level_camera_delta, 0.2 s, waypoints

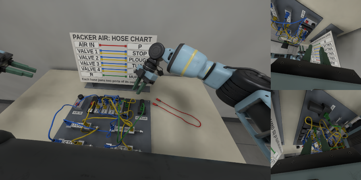R 6 371 314, -46 80 -38, 55 -8 -83, 28. L -486 269 335, 72 67 19, -25 0 97, 26. Base. Head 5 50. Camera 522, 0 76 64, 100 0 0

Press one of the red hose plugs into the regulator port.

R509497503487513497497 L500500500 B500500500
